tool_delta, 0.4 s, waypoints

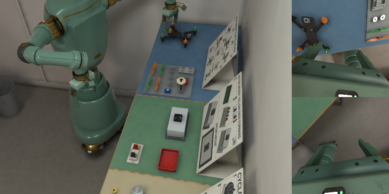R -315 939 1017, 0 100 0, -60 0 -80, 110. L 110 964 1678, 0 100 0, -60 0 -80, 110. Base. Camera 2006, -3 68 73, 100 4 0

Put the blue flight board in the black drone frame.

R501500500 L500500500 B542481500
